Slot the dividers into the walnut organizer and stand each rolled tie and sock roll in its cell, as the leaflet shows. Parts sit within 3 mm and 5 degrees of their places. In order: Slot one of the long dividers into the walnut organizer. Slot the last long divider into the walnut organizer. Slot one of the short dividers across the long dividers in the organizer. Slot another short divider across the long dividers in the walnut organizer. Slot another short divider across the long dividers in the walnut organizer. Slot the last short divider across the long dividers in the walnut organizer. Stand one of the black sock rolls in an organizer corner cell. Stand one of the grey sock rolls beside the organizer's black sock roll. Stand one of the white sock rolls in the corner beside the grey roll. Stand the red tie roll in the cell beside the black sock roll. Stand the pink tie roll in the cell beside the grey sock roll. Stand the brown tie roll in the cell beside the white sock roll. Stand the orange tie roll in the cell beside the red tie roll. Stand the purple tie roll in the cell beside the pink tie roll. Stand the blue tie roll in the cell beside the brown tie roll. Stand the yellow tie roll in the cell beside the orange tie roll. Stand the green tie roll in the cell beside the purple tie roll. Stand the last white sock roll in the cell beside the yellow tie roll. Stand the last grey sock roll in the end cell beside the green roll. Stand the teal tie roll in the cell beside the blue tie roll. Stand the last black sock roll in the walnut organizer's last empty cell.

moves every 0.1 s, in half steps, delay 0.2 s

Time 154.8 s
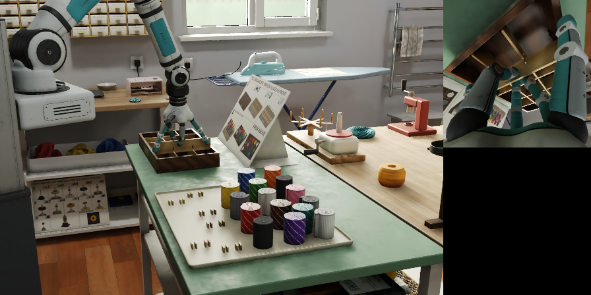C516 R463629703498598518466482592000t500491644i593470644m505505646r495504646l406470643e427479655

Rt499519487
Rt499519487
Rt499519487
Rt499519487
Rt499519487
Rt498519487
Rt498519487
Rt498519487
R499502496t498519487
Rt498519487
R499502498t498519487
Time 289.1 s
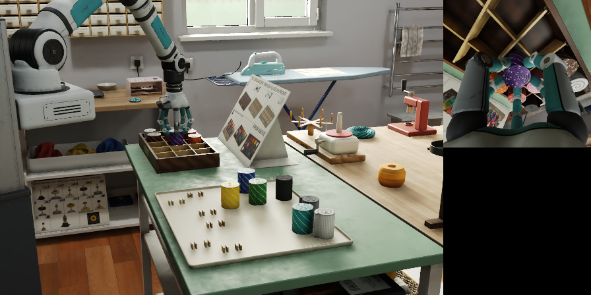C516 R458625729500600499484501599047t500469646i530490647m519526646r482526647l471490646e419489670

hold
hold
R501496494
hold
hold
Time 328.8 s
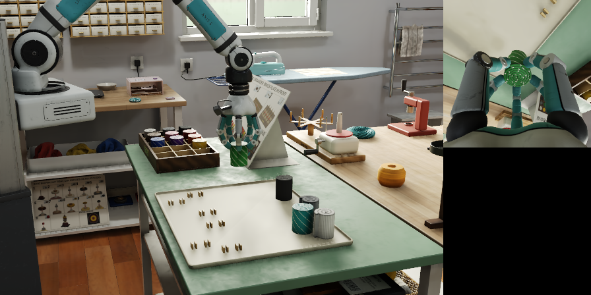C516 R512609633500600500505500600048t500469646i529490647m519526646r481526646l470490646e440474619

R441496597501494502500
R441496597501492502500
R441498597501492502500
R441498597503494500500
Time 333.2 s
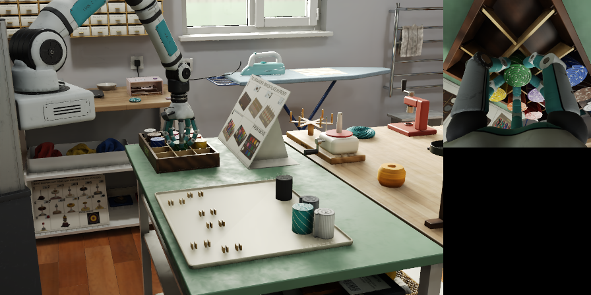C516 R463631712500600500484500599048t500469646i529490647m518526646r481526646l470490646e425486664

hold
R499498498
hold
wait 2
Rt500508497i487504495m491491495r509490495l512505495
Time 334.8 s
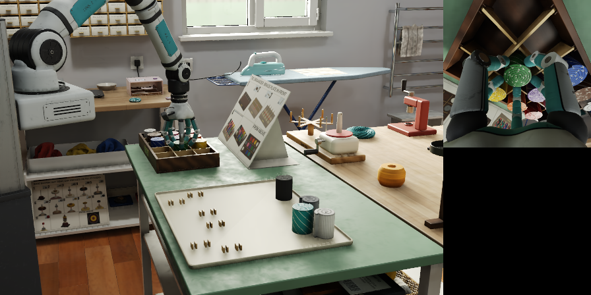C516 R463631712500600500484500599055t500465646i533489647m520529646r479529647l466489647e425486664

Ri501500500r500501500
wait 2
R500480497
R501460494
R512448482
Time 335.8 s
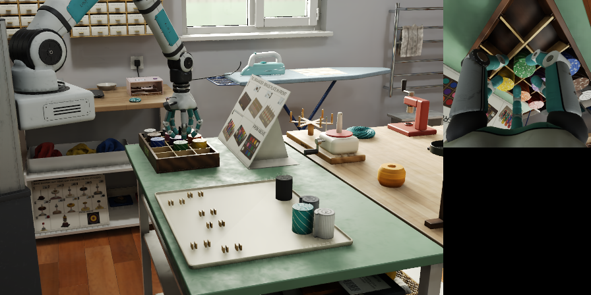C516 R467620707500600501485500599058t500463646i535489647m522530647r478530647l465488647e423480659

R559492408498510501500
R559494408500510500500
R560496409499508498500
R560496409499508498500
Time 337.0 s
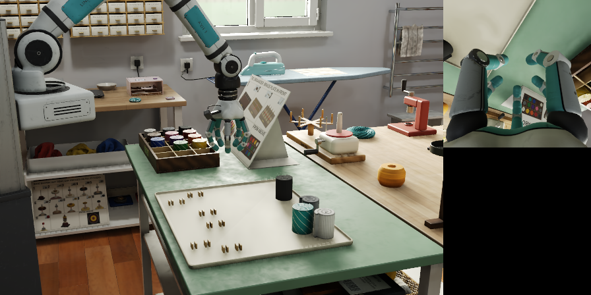C516 R507617649500600500504500600059t500463646i536489647m522531647r478530647l464488647e441478629

R559498411497508500500
R557500412497508500500
R559500411499508498500
R558500409500508500500
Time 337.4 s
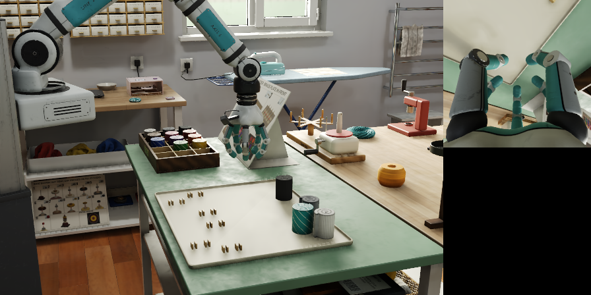C516 R520617630500600500511500599059t500463646i536489647m522531647r478530647l464488647e448482620

R556502410500510500500
R557504412499510498500
R559504411499508498500
R558502409499508498500
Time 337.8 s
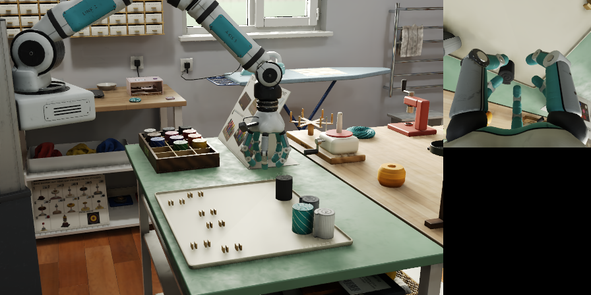C516 R534618611499600500518500598059t500463646i536489647m522531647r478530647l464488647e454490610

R554504411499508498500
R550506422499506498500
R542508435499504498500
R533508449
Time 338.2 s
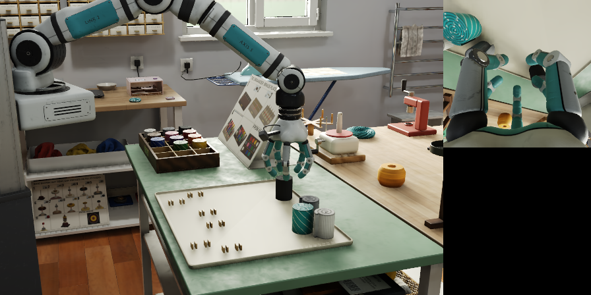C516 R547619592499600500523500597059t500463646i536489647m522531647r478530647l464488647e460501601

R522506462
R512502479
hold
R498498501500502500500
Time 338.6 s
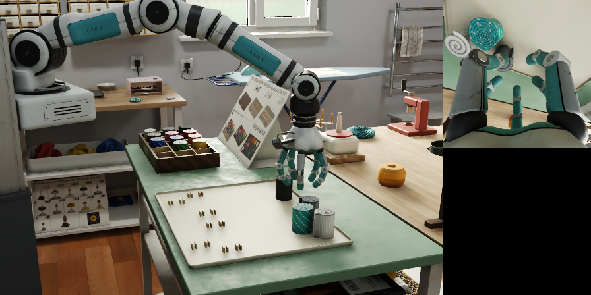C516 R554621581500600500524500597059t500463646i536489647m522531647r478530647l464488647e463512595

hold
hold
hold
hold
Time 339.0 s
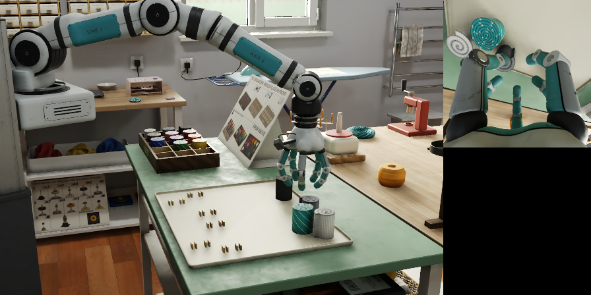C516 R554621581499600500525500597059t500463646i536489647m522531647r478530647l464488647e463514595

R497496502
R495496504
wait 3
B499497500
B496488500
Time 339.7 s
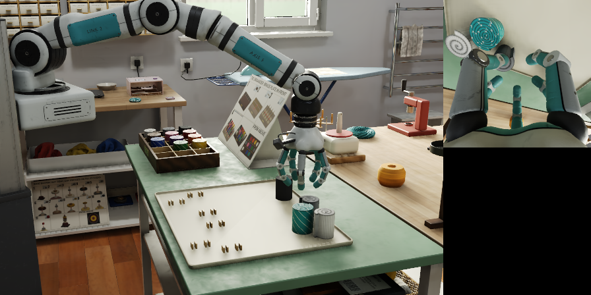C516 R554621582500600500525500597059t500463646i536489647m522531647r478530647l464488647e463513595

B492475500
B488465500
B486458500
B486457500
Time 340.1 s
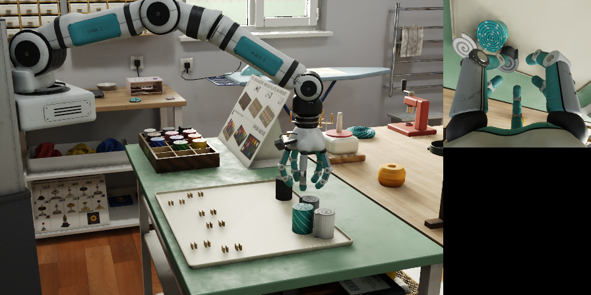C516 R555621577500600499525501597059t500463646i536489647m522531647r478530647l464488647e465513590

B487460501
B489468500
B493479500
hold
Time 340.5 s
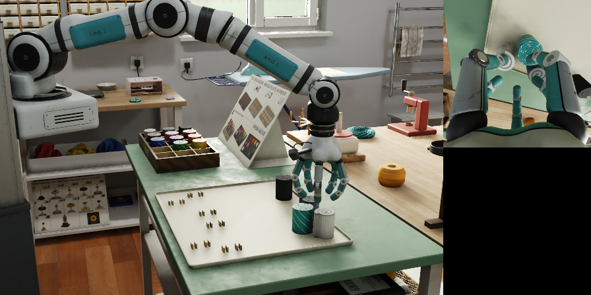C516 R561621558499600500525500597059t500463646i536489647m522531647r478530647l464488647e471513572

hold
hold
hold
hold
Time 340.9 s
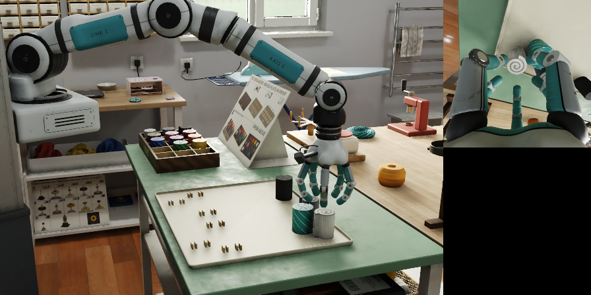C516 R563621554500600500525500597059t500463646i536489647m522531647r478530647l464488647e472513567

hold
hold
hold
R498498501i499500500m499499500
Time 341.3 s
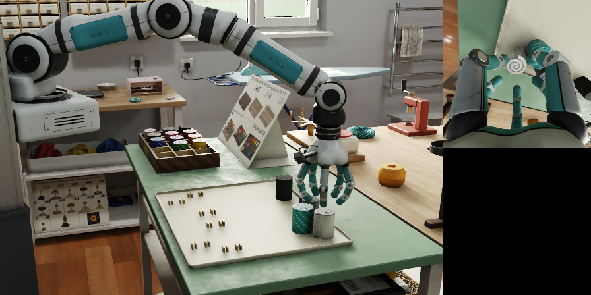C516 R563621553499600500525500597059t500463646i536489647m522531647r478530647l464488647e472513567

R499502498
R499508498
R500508500
R500508500
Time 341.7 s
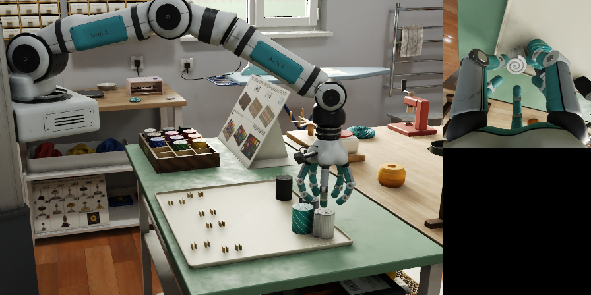C516 R563621553500600500525500597059t500463646i535489647m522530647r478530647l464488647e472514567

R498510501
R498510501
R498508501
R498508501
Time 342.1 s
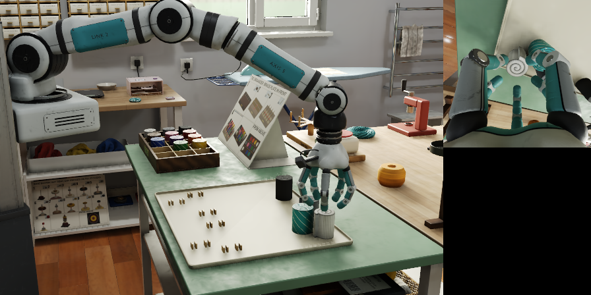C516 R563624553499600500525500597058t500463646i535489647m522530647r478530647l464488647e473516567

R498508501
R497508500
R497510500
R497510500
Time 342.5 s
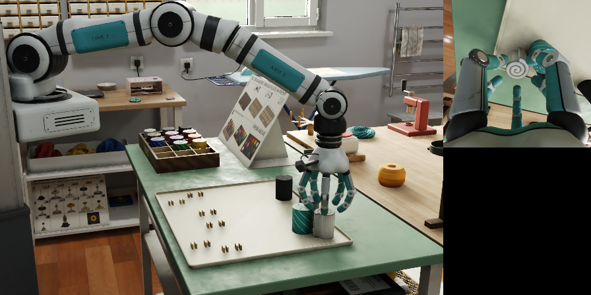C516 R564626553499600500525500597058t500463646i535489647m522530647r478530647l464488647e474518567

R498508501
R498506501
R497508500
R497510500
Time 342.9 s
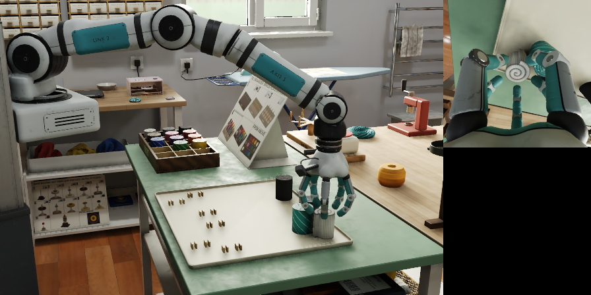C516 R564629553499600500525500597058t500463646i535489647m522530647r478530647l464488647e474520566

hold
hold
hold
hold
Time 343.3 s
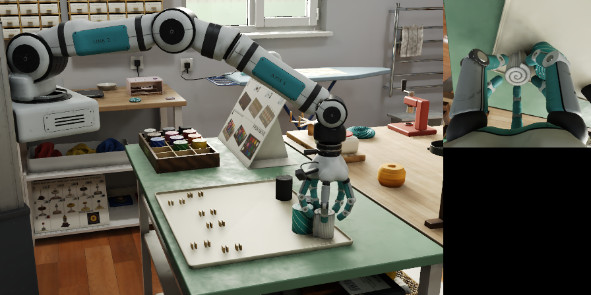C516 R564631553499600500525500597058t500463646i535489647m522530647r478530647l464488647e474522566

Rt500502500i497501500m499498500r502498500l503501500
Rt500506500i494502500m497495500r504495500l506502500
Rt500509500i491503500m495493500r505493500l509503500
Rt500510500i494502500m494492500r504494500l510503500
Rt500499500i499500500m499499500r500499500l501500500
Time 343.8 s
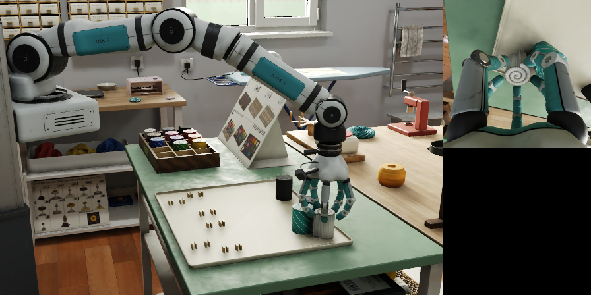C516 R564631553500600500525500597051t500466646i531490647m520527647r481527647l468490647e474521566

Rt500503498i493502497m497495497r504494497l506502497
Rt500508496i487504494m493491494r507490494l512504494
Rt500512495i483505492m490487493r510487493l517506492
hold
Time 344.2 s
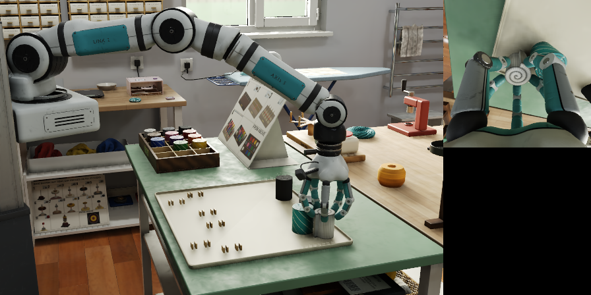C516 R564631553499600500525500597047t500468647i530490647m518525647r482525647l470490647e474521566

Rm491488494
Rl515505493
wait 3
R497478500
R499454498
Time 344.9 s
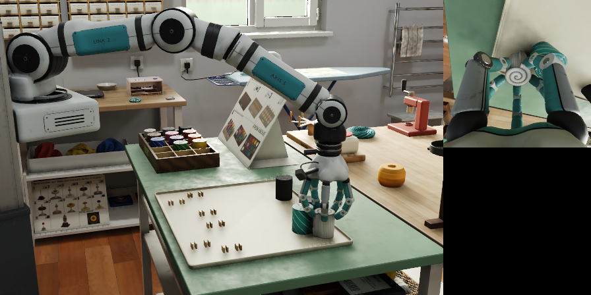C516 R564631553500600500525500597045t500469646i529491647m518524646r482525646l471491646e474521566

R502430496
R505418496
R497416517500498500500
R484426543
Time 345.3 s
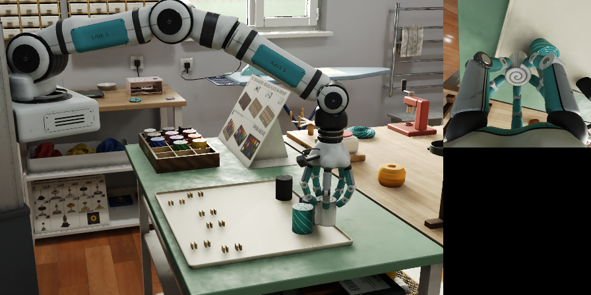C516 R564620553500600500525500597045t500469646i529491647m518524646r482525646l471491646e473516566

R467450571500494500500
R453478588500490500500
R446492596500488500500
R447494597500488500500
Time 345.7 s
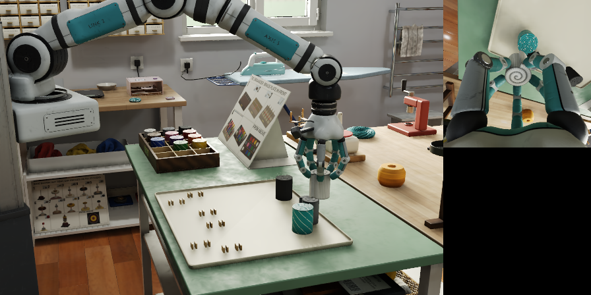C516 R560608563500600500522500598045t500469646i529491647m518524646r482525646l471491646e469503571

R446496596501488502500
R446498596501488502500
R446500596500488500500
R445500594500488500500
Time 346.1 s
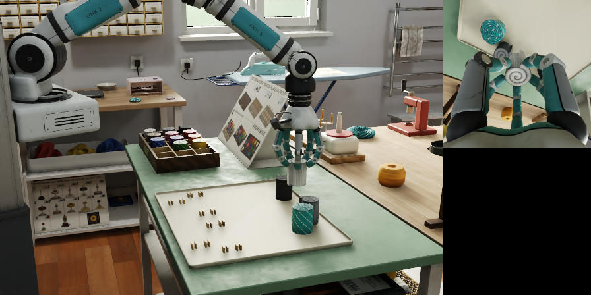C516 R549607584500600500513500599045t500469646i529491647m518524646r482525646l471491646e463491580

R446500593501488502500
R449498593501488502500
R447500595502488499500
R446500596502488499500
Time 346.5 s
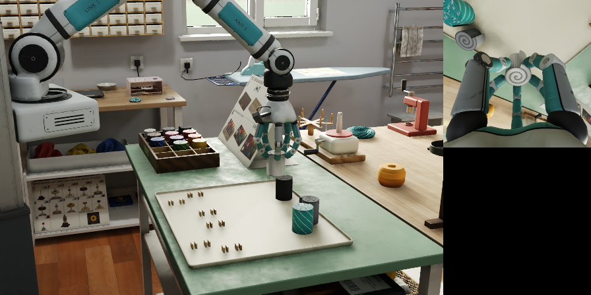C516 R537608605500600499504501600045t500469646i529491647m518524646r482525646l471491646e458484590

R447498595501488502500
R446498593501488502500i484505493l516504494
R446498593500488500500
R448498592500488500500
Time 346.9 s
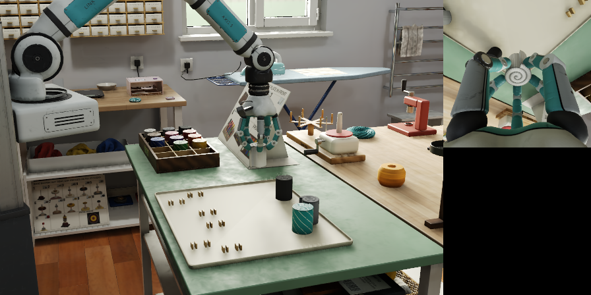C516 R526608626500600500495500600045t500469646i529491647m518524646r482525646l471491646e452480600

R448500592501488502500
R449500593501488502500
R450498595503488500500
R450498595502488499500
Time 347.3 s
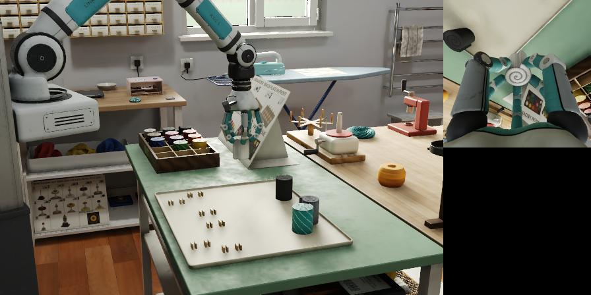C516 R514608646500600499486501599045t500469646i529491647m518524646r482525646l471490647e447478609

R451500592500488500500
R451500592501488502500
R451500592501488502500
R451498592502488499500
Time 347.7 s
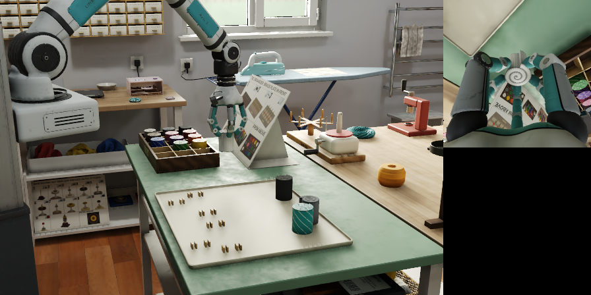C516 R503609667500600499477501597045t500469646i529491647m518524646r482525646l471490647e442479619

R451500592502492499500
R454502590501496502500
R459510579501498502500
R465518565
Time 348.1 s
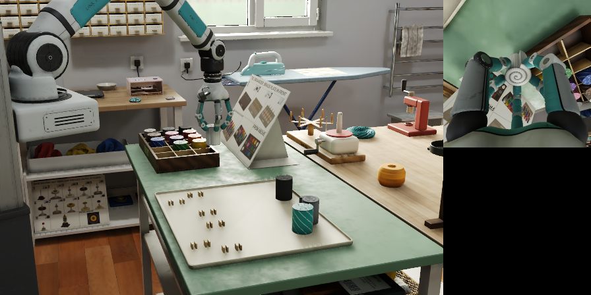C516 R492609688500600499470501595045t500469646i529491647m518524646r482525646l471490647e437482629

R476528545
R486532525
R494520509
R497504500
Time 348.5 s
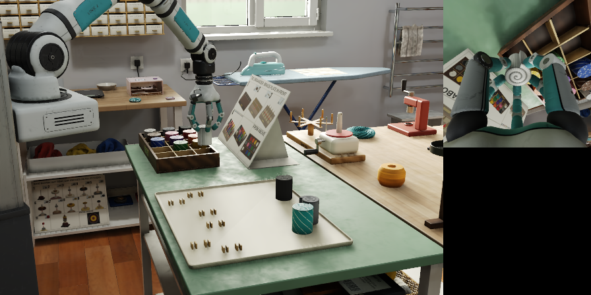C516 R486614701500600499469501595045t500469646i529491647m518524646r482525646l471490647e435489637

hold
hold
hold
hold
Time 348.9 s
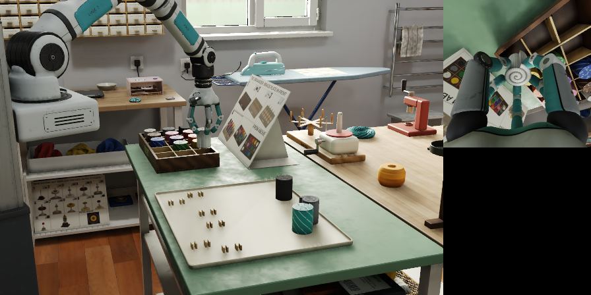C516 R485616701500600500469500595045t500469646i529491647m518524646r482525646l471490647e435491638

R502498496
R501498494
R501498494
hold
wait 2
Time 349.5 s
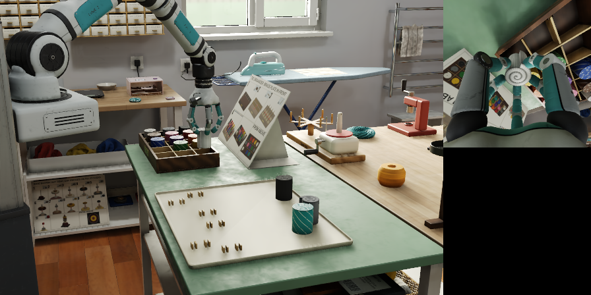C516 R486616701500600500469500595045t500469646i529491647m518524646r482525646l471490647e435491638

R499510498
R498522497
R498528497m492488494l516505493
R499526498
R500524497
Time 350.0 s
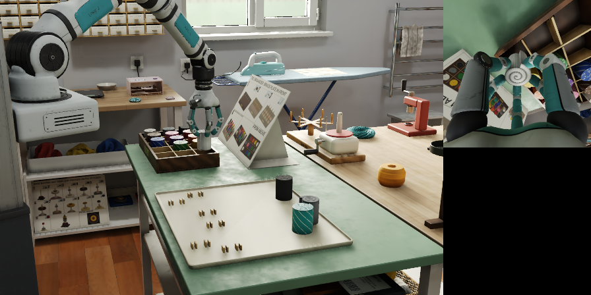C516 R485619701500600500469500595045t500469646i529491647m518524646r482525646l471490647e436492639

R500520497
R499518496
R500514497
R500508497
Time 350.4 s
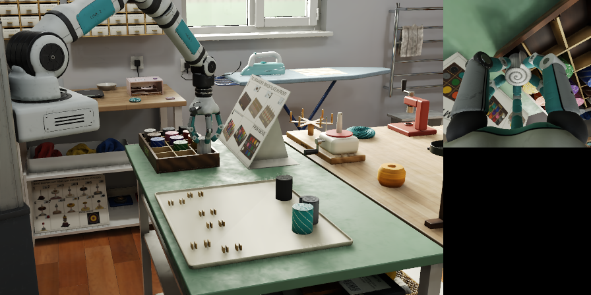C516 R485625701500600500469500595045t500469646i529491647m518524646r482525646l471490647e437496640

hold
hold
hold
R498500497
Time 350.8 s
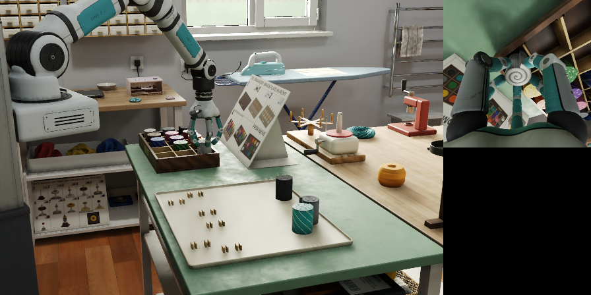C516 R486627701500600500469500595045t500469646i529491647m518524646r482525646l471490647e437497641

R498504497
R499506498
R500506497
R500506497
R499506498
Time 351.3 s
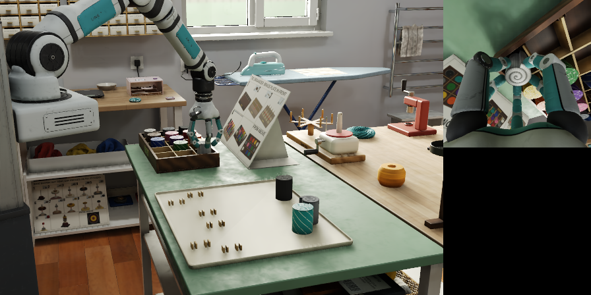C516 R485628701500600500469500595045t500469646i529491647m518524646r482525646l471490647e438498641

R499504498
R499504498
R500504497
R499504496
